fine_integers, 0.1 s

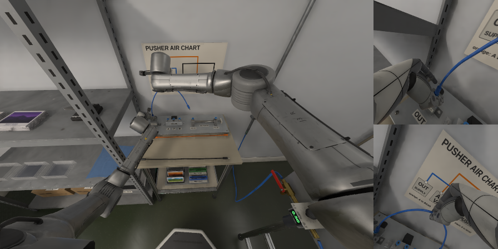R 805 164 324, 26 2 -97, 96 7 26, 0, tips 17 43 135, 18 56 136, 7 49 67, -11 46 60. L 790 285 101, 68 -40 -62, -50 -87 0, 23, tips 14 -24 134, 17 -78 135, 7 -47 80, -11 -43 71. Base. Head 3 44. Camera 139 6 668, 71 4 -70, 5 -100 0
80504,16418,32447,20142,21553,2852,0,1720,4275,13470,1783,5591,13577,689,4866,6739,-1087,4631,5999,79031,28506,10132,25449,-6813,12360,2257,1417,-2377,13405,1665,-7802,13532,714,-4706,7977,-1065,-4328,7085,0,0,0,536,7686

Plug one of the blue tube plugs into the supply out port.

80474,16408,32494,20142,21552,2853,0,1857,5731,13037,1995,4267,13151,691,4840,6768,-1085,4617,6030,78742,28684,10184,25450,-6813,12357,2294,1460,-2357,13410,1664,-7795,13529,713,-4713,7994,-1067,-4398,7069,6,4,0,530,7679
